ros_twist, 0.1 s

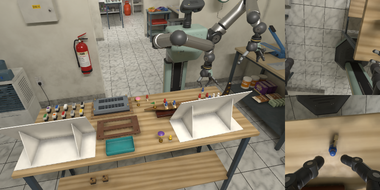R 355 61 71, 0 -1 -100, 3 100 -1, 27, tips 0 -23 145, 23 102 129, 0 22 147, -23 103 129. L 418 343 266, 0 0 -100, 0 -100 0, 126, tips 0 76 145, 23 -102 129, 0 -74 147, -23 -102 129. Base. Camera 1442 -633 850, -80 15 -58, 20 98 -3

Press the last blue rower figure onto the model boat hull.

right_twist: {linear: {x: 0.000, y: 0.001, z: -0.006}, angular: {x: 0.00, y: 0.00, z: 0.00}}
right_gripper: {position: 0.027}
right_thumb: {thumb_x: 0.000, thumb_y: 0.000, thumb_z: 0.000}
right_index: {index_x: 0.000, index_y: 0.000, index_z: 0.000}
right_middle: {middle_x: 0.000, middle_y: 0.000, middle_z: 0.000}
right_ring: {ring_x: 0.000, ring_y: 0.000, ring_z: 0.000}
left_twist: {linear: {x: 0.000, y: 0.000, z: 0.000}, angular: {x: 0.00, y: 0.00, z: 0.00}}
left_gripper: {position: 0.126}
left_thumb: {thumb_x: 0.000, thumb_y: 0.000, thumb_z: 0.000}
left_index: {index_x: 0.000, index_y: 0.000, index_z: 0.000}
left_middle: {middle_x: 0.000, middle_y: 0.000, middle_z: 0.000}
left_ring: {ring_x: 0.000, ring_y: 0.000, ring_z: 0.000}
cmd_vel: {linear: {x: 0.000, y: 0.000}, angular: {z: 0.00}}
